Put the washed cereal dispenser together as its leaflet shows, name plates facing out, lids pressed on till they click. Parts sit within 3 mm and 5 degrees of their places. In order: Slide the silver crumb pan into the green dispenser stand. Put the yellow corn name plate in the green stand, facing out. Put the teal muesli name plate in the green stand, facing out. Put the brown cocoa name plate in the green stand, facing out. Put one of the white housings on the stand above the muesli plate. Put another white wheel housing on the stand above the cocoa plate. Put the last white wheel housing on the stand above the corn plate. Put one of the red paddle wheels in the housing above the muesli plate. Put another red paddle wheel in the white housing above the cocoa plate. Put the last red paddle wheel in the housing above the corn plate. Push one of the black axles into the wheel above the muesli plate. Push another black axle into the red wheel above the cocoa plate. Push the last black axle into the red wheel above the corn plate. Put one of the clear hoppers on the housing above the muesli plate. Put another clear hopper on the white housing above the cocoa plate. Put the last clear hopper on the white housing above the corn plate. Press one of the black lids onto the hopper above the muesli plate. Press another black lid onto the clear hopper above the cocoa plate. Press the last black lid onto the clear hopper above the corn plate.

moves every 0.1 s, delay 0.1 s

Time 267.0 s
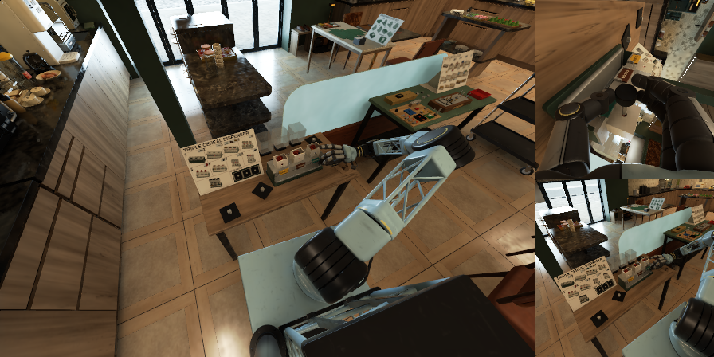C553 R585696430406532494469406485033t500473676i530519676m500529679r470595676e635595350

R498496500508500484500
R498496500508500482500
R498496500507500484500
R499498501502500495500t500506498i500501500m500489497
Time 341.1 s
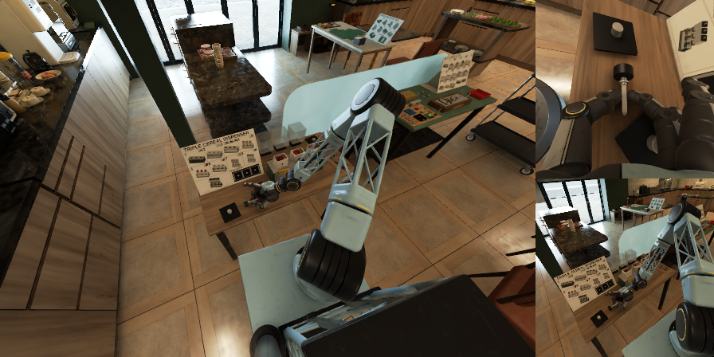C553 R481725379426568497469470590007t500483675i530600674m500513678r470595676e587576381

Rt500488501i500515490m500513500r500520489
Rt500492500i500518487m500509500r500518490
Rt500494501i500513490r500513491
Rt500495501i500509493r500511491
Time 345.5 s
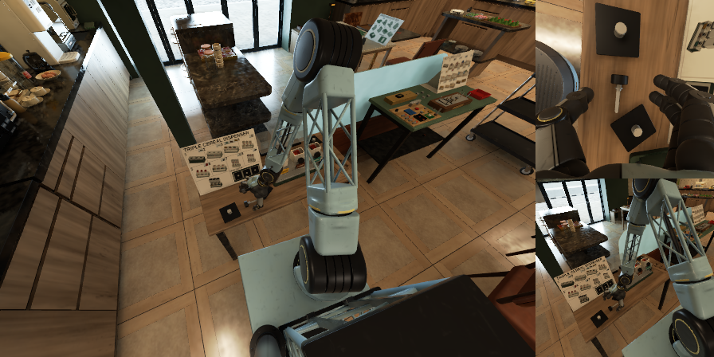C553 R476712376461592507457475587093t500435676i530554678m500552678r470619662e533537365

R495499499502501489500t500510500i500489500m500488500
R495500498502501489500t500510500i500489500m500488500
R495500498502501489500t500510500i500489500m500495500
R495500497502501489500t500510500i500495500m500495500
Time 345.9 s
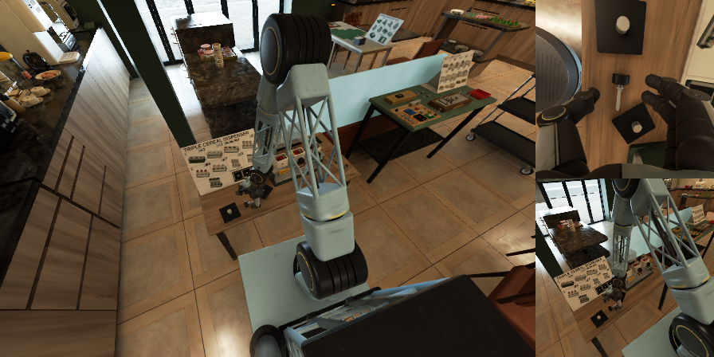C553 R475712376475596510455480587069t500446676i530540678m500538678r470619662e514533357

R496501498502501489500t500510500i500495500m500496500
R496501498502502489500t500511500
R495501498502502489500t500508500i500499500m500500501
R495501498502502488500t500506499i500494499m500495499r500504496
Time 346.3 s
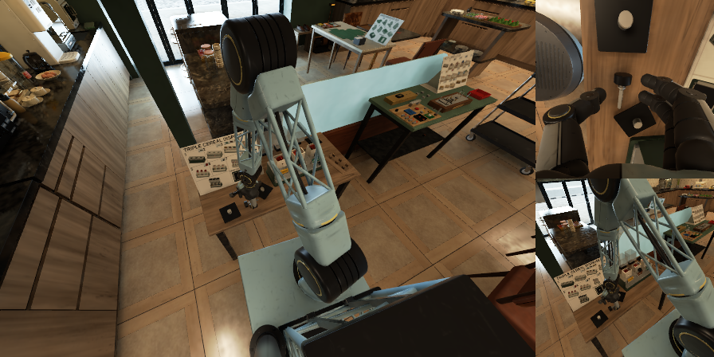C553 R473713375490599512455485588053t500457676i530534678m500534678r470619662e496531347

R495502498502502487500t500501500i500499500m500499500r500506495
R494503498502503486500t500504500e460508476
R493503497502503484500t500505499i500498500m500498500r500505496
R493504498502504482500t500501500i500501500m500501500r500503497
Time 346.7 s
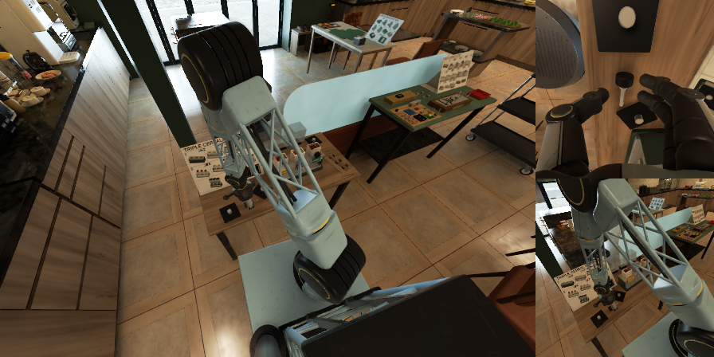C553 R471713374508599514456491589048t500462676i530532678m500532678r470623659e480533338

R493504497502504483500t500502500e471515490
R494503498502504485500
R496502500501503489500
R497502499500501493500e492509502
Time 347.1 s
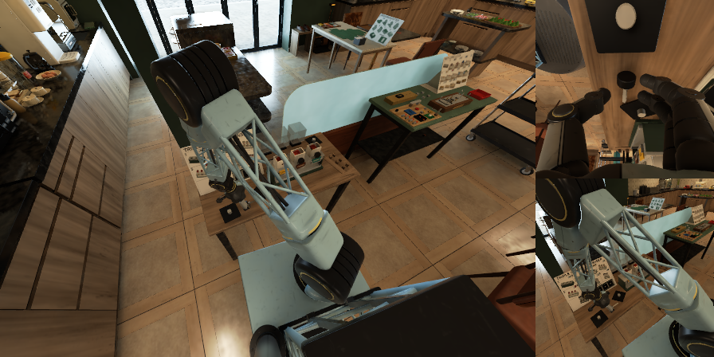C553 R469715373530594515460498592046t500464676i530533678m500533678r470625657e468539333

hold
R501500500501500499500
hold
R500500499500500499500
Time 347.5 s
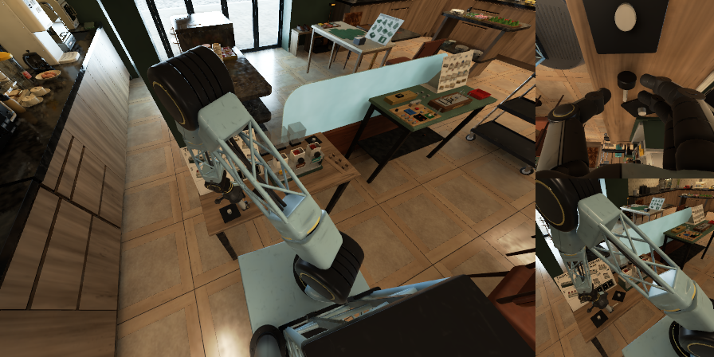C553 R468715372534593515460500592046t500464676i530533678m500533678r470625657e466541333

R500501500
hold
R500500500
hold
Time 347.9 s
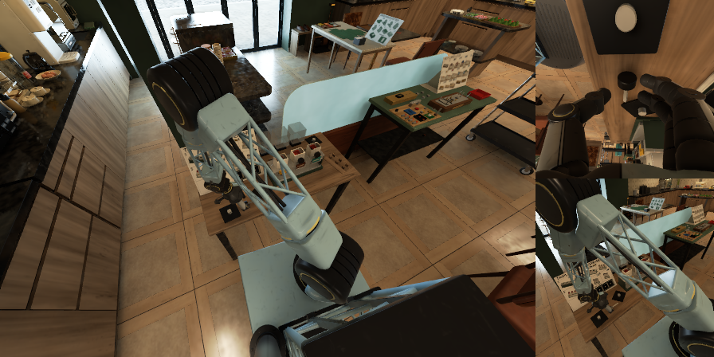C553 R469715372535593515460500592046t500464676i530533678m500533678r470625657e466541333

hold
hold
R500502500503501502500
R500504500507501504500
R500505499508501504500
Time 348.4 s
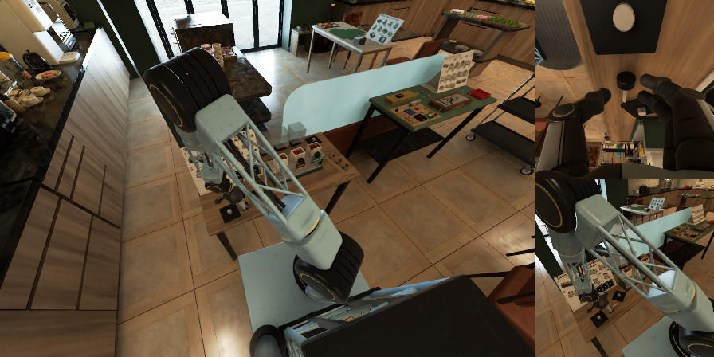C553 R468716372533593517461497592046t500464676i530533678m500533678r470625657e465541332

R500506499507500504500
R501512500505500503500
R501518500503500502500
R500518500
